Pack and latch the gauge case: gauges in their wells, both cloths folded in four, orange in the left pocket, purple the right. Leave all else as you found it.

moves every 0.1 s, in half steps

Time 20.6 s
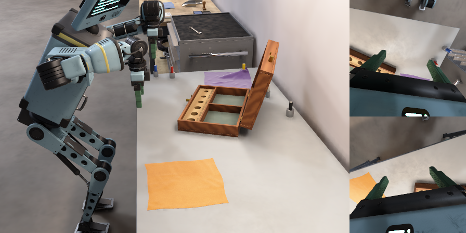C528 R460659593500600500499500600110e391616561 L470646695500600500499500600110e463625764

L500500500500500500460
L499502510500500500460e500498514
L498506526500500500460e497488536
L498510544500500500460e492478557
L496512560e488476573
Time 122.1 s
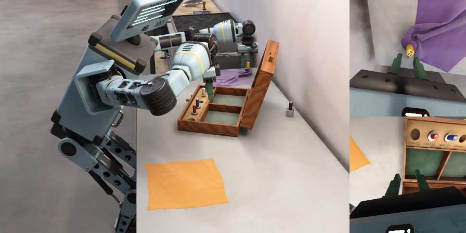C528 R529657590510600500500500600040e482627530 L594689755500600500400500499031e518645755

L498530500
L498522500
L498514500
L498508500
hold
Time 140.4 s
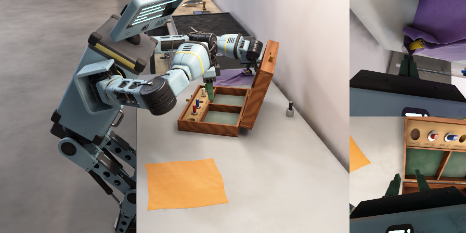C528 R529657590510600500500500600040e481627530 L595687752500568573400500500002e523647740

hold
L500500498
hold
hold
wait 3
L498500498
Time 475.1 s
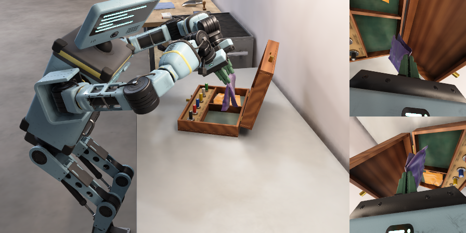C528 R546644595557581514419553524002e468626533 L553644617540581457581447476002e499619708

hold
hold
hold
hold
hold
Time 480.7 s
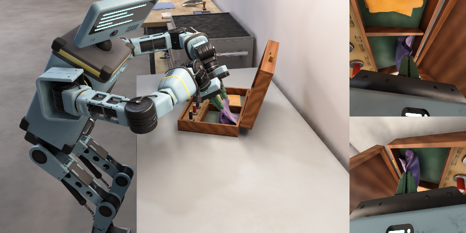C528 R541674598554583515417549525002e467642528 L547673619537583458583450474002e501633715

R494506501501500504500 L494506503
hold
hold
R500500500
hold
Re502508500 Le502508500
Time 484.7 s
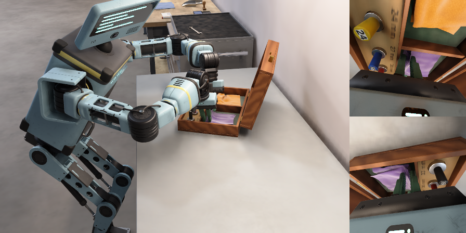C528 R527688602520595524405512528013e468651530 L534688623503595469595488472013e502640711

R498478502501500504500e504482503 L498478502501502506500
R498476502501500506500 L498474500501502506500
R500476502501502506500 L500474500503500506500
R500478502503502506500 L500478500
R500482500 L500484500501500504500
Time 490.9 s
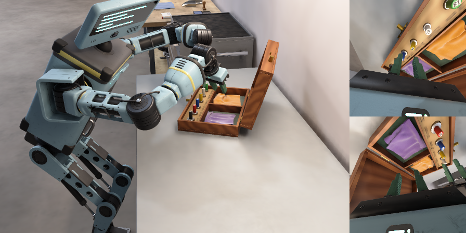C528 R541654602535583543425497566034e469640531 L521668643494596473599510513028e496631727

R526456500512524488500e497484495 L481500522502468498500
R526454500512524490500e495480495 L481502524504470501500
R528456500512524490500 L481504524504470501500
R529456498512524490500 L481504524504468499500
R527454498512522488500 L483502524502468498500
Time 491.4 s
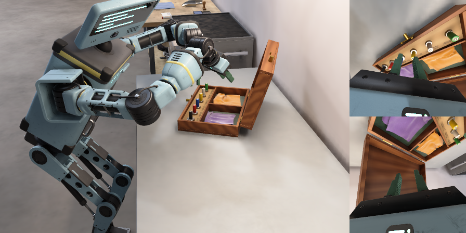C528 R548642602553574542442496581034e469636531 L516669650503597476590508542028e492629735

R527454498512524488500 L481504524502468498500
R527454498512524488500 L481504524502470500500
R527454498512524488500 L481502524504470501500
R529458498512524490500 L481502524504468499500
R529458496514524490500 L483502524502468498500
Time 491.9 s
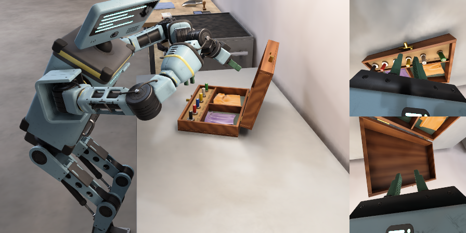C528 R556630601569563536461491592034e469632533 L510670656511597480574506567028e488628741

R529460494512524488500 L483502524502470500500e485490518
R531464492510522487500e503484510 L481502524504470501500e486486514
R540466491509518491500e505480519 L481502524504468499500
R546464488507512495500 L481502524502468498500
R555470485503506496500 L480502525502468498500
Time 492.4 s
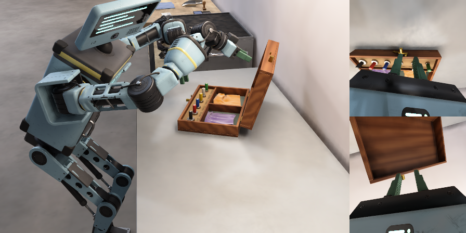C528 R567620599579554529475485596034e471628539 L505670662517598486551503586028e485625745

R561478482 L481504524504470501500
R559482482 L483502520504472501500
R551486483 L485502518502476500500
R538492489 L488502516502482498500
R527494492 L492502511502488500500
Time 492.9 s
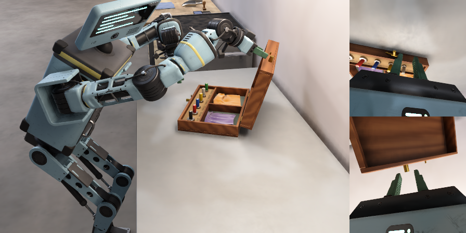C528 R580616595579554529475486596034e474623551 L501671667520598493530501595028e483625747

R513496496 L495500503500494500500
hold
R500500500 L500500500
hold
R502502500
R504504503
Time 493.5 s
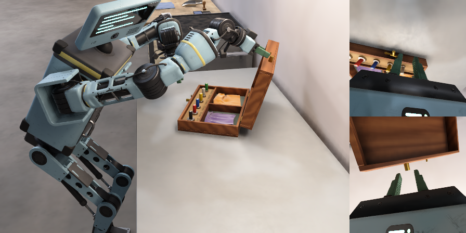C528 R581616595579554529475486596034e475623553 L500671668520598493529501596028e482625748

R508506503
R514508504
R515510506
R517512506
R519514507498500500487
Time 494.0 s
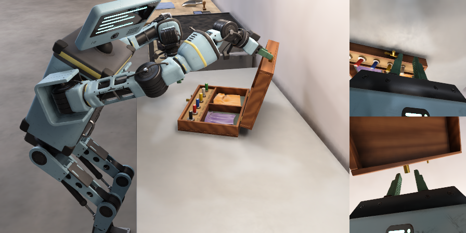C528 R584618596579554529475486596034e476623557 L500671668520598493529501596028e482625748

R521514507
R519512507
R516512504
R514512504
R512510504
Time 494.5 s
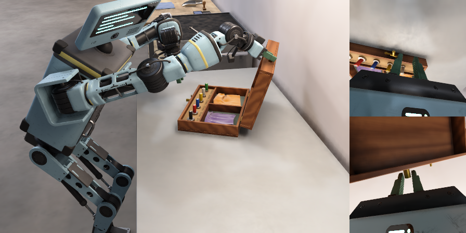C528 R589622597579554528475486596021e476622566 L500671668520598493529501596028e482625748

R508506503
R504502501
hold
R500500500
hold
hold
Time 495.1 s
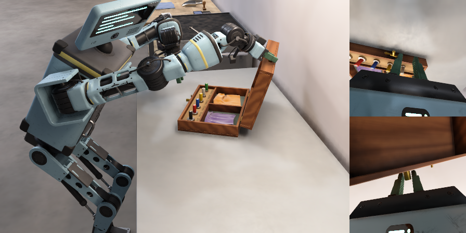C528 R590623598579554528475487596021e476622568 L500671668520598493529501596028e482625748

R496498501
R492496503500498498500
R488494502501496494500
R483494504499494494500
R479492507499490494500
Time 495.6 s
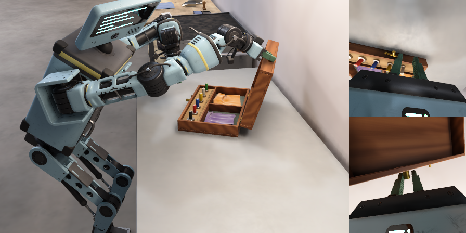C528 R589622598580552530473487595021e477625560 L500671668520598493529501596028e482625748

R474492511499488492500e493514449
R470490512498486488500
R466490515496484487500
R461492517496482487500
R457492518496480485500
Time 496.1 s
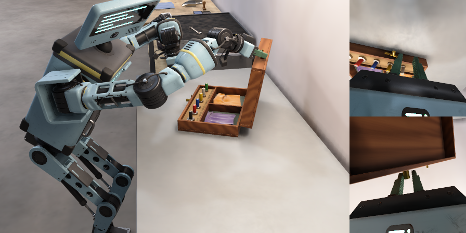C528 R579619601581544539459494591022e474630546 L500671668520598493529501596028e482624748

R455494518494478485500
R455494520492478485500
R453496520490478484500
R451498519490478482500
R453500518490478484500e481516463
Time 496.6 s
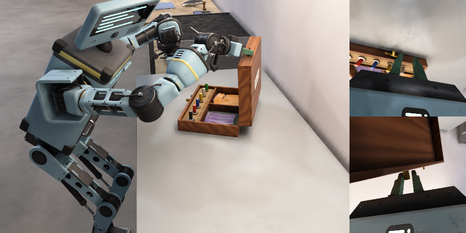C528 R566618605578535552442508581021e471636535 L500671668520598493529501596028e482624748

R453502516490480484500
R453504516488480484500
R453506516486480484500
R453508516486482486500
R453510516486484486500
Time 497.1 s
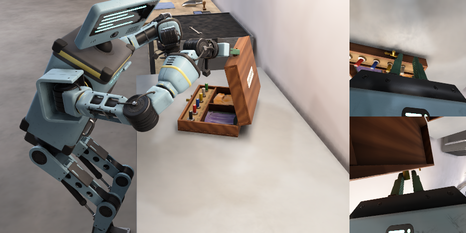C528 R553619609572530562431526568021e466640527 L500671668520598493529501596028e482624748

R456510514486484486500
R460512513488486486500
R464512511488488488500
R470512510489488490500
R475510509491490493500
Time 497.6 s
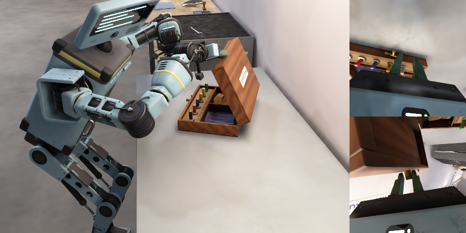C528 R544622612568529567428541556021e463643523 L500671668520598493529501596028e482624748

R479510505493494493500
R485508504493496495500
R490506503495496495500
hold
hold
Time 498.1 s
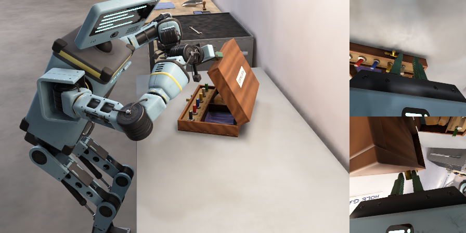C528 R539624614566529569428548549021e462644521 L500671668520598493529501596028e482624748

hold
R496500501498498500500
R492502503496496497500
R485506504495494495500e493496491
R481510505495494493500
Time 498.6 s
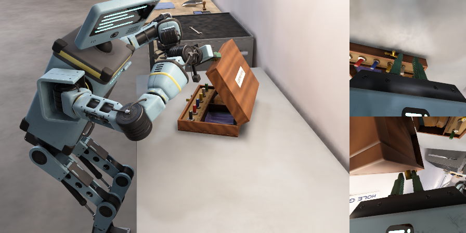C528 R537625614565530570427552545021e462644520 L500671668520598493529501596028e482624748

R477512505491492491500
R475516507489490490500
R470520510488490488500
R466524511486490486500
R464526511484488486500
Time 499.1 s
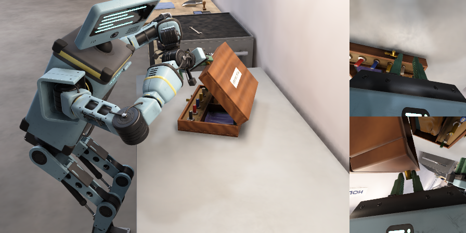C528 R529630617562530573431564532021e459646517 L500671668520598493529501596028e482624748

R464528511482486485500
R464532511482488485500
R464534511482488483500
R466534511482490483500
R468532510482490485500
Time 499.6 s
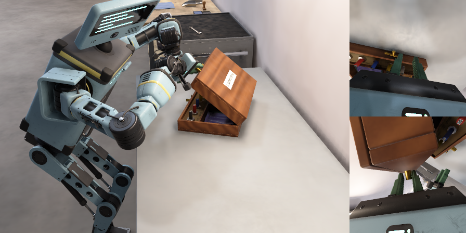C528 R520638619559533574438577515021e456648514 L500671668520598493529501596028e482624748

R470536510480490485500
R470538510480492485500
R473540508480492485500
R475540507482492485500e493502493
R477540507482494483500
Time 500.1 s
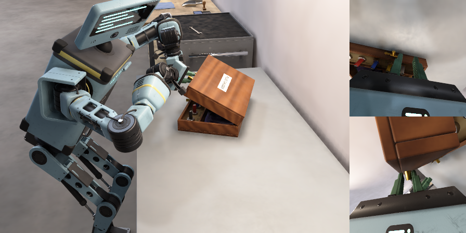C528 R511649622558538572451587493021e455649513 L500671668520598493529501596028e482624748

R477540507482494483500
R479540507482496485500
R481540505484496488500
R483538506484496488500
R485536504484496486500
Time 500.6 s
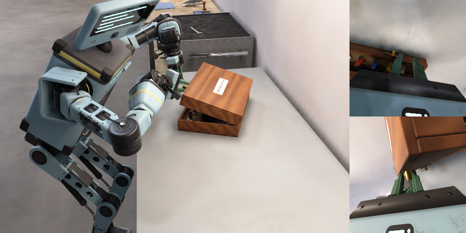C528 R506660623561541567464591477021e454653513 L500671668520598493529501596028e482624748

R487536504486498486500
R487534504488498488500
R490532503489498490500
R492530503489500490500
R494528503489500490500
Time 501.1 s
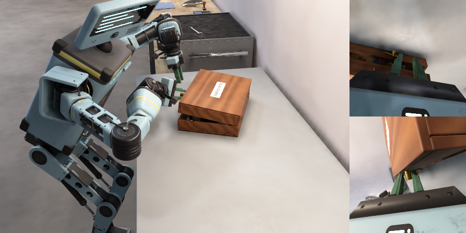C528 R503669624565542563474591466022e455658514 L500671668520598493529501596028e482624748

R494524503491498491500
R496522501493498491500
R496520501493500493500
R496516501493500493500
R496514501495500495500
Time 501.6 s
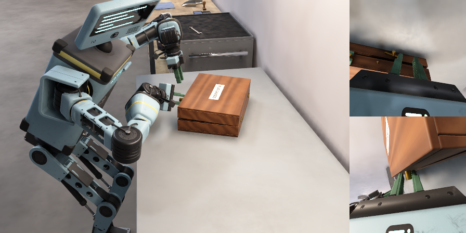C528 R502674624568541561481590460022e455662515 L500671668520598493529501596028e482624748

R498514500497500495500
R500510500497500495500
R500508500
R500506500498500498500
R500506500498500498500
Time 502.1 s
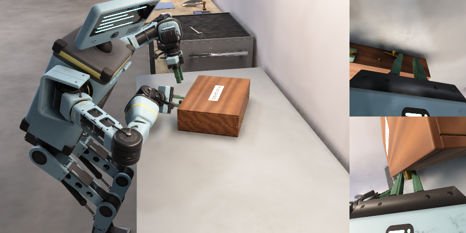C528 R502677624569541560484589457021e454664516 L500671668520598493529501596028e482624748

R500506500498500498500
R498506502498500500500
R498506500498500500500
R500504500498500498500
R500504500
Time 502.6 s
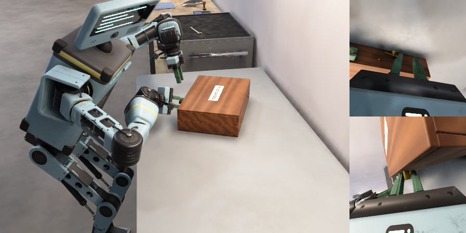C528 R502679625570541559486589456021e454665516 L500671668520598493529501596028e482624748

hold
R500502500498500500500
R500504500
hold
hold
R497500494500500500508 L500502498496500499494
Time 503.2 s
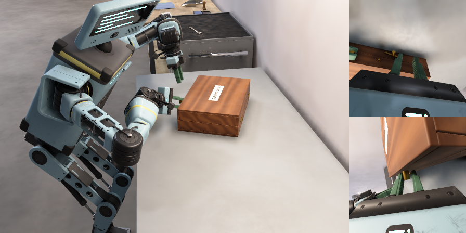C528 R502679625570541559486588455022e454665516 L500671668520598493529501596028e482624748

R492496487 L503506494492498501500
R489488478 L503510492486498500500
R487484476 L503514490482498499500
R488480474e480472473 L504514488480498499500
R486478472500496500500 L504516486480498499500
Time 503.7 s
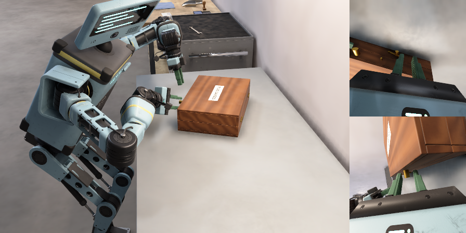C528 R499676619570541559486588455030e450662511 L501674665520596481527514595022e480628752

R486478470500492500500 L504516486478498499500
R486478472500488500500 L504516486478498499500
R485476476500488500500 L504514486478498499500
R485476476500486500500 L504516488478498499500
R488476474500486500500 L506516489478498499500
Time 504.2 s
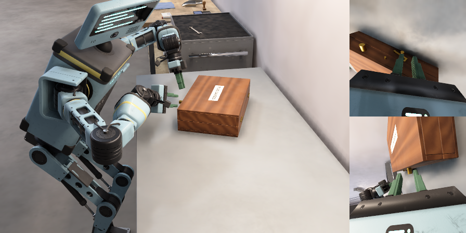C528 R495670612564540566491588454030e440652501 L502678662522590462526532591022e475635758

R488476474500488500500 L504514488478496499500
R488476474500488500500 L504514488478496499500
R486476474500486500500 L506516489478498499500
R485476476500486502500 L506516489478498499500
R487476476500486500500 L506514489480498499500
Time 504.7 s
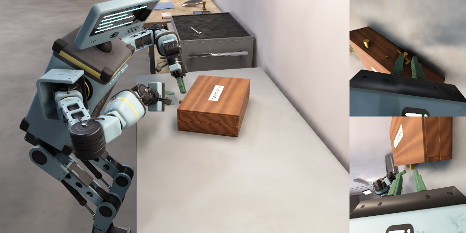C528 R491663604555541573496588453030e428643495 L504683659524580445524550583022e469641763

R489478478500488500500 L503512490482498499500
R489482480500490500500 L503510490484498498500
R492486485500492500500 L503508494486498498500
R495490489 L501506496490500501500
R499494496500498500500
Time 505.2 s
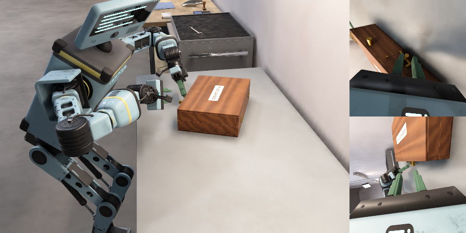C528 R489658599549540577500588453030e421639492 L505685657526571435523561576022e466644765

hold
R500500500
hold
hold
L503504496
L505506493
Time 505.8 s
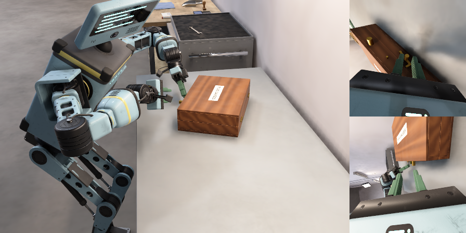C528 R489658599549540577501588453030e420639492 L505686656525571434523561575022e466644765

L507508491500498500500
L508510489
L508512487
L510512487500500498496
L508510487e513498492
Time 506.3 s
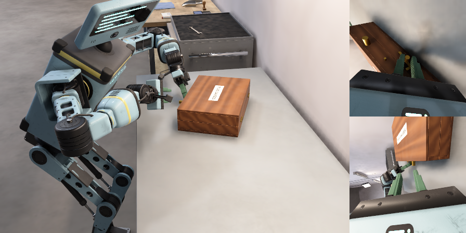C528 R489658599549540577501588453030e420639492 L507689653526571435523561576018e470645762

L506510489e514496490
L505508491
L503506494
hold
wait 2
L498500500
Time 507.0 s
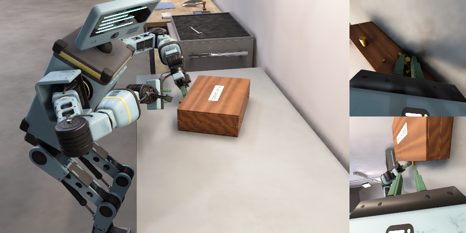C528 R489658599549540577501588453030e420639492 L508690651527571435523561576018e472645761

hold
L498496498504500501500
L498496498506500499500
L498494498508500497500
L498494500510500497500
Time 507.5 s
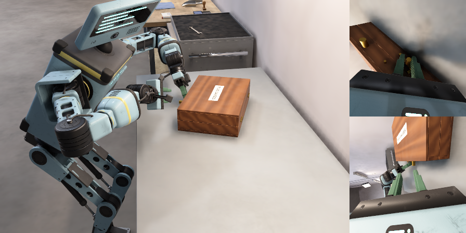C528 R489658599549540577501588453030e420639492 L508689651527573438523558578018e474644760

L500492498511500495500
L501492496513500496500
L499490496513500496500
L499492494513500496500
L497492494513500496500
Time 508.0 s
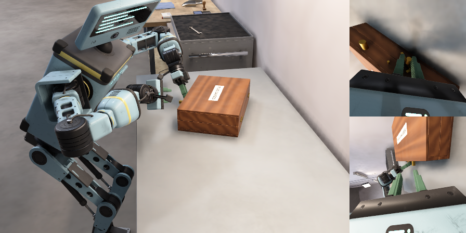C528 R489658599549540577501588453030e420639492 L507687651530579446525548584018e478641755

L497492494513500496500
L497494494513502496500
L499494492513502496500
L499496492512500498500
L499496492512500498500
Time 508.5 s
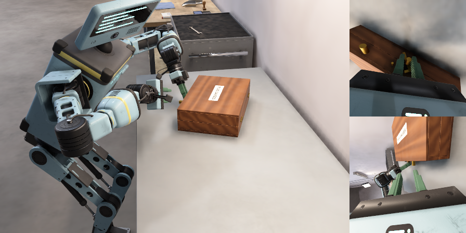C528 R489658599549540577501588453030e420639492 L507686649533584457527535590019e484638749

L497494490513500496500
L497494490513500496500
L497496490511500495500
L496496487511502495500
L496498487510502497500
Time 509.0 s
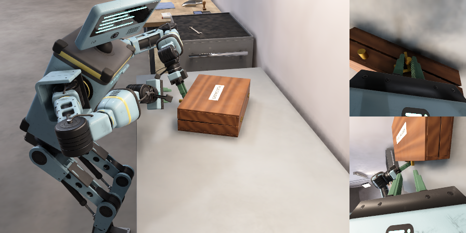C528 R489658600549540577501588453030e421639492 L506684648536587468528523593019e489634742

L497500490508500497500
L497502492506500497500
L497500492506502499500
hold
hold
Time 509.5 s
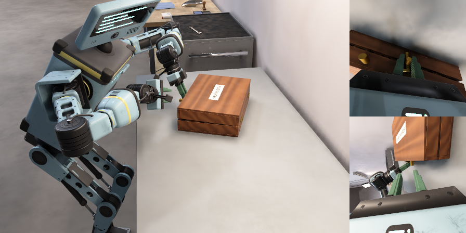C528 R489658599549540577501588453030e420639492 L506684646538589474529515595019e492632737

L499502496500500500500
hold
hold
R506502501495500503470
R514504504489500507500
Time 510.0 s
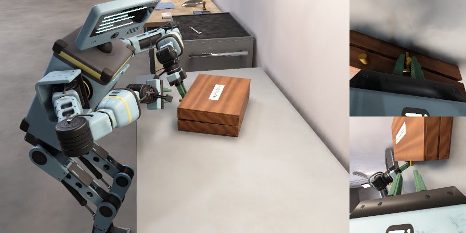C528 R489658600549542577500588452029e421639492 L506684646539589475528515595019e492632737

R523504509485502508500
R529506510482504512500e550472521
R531506510478504513500e553462526
R533508511476502513500
R533508511476502513500
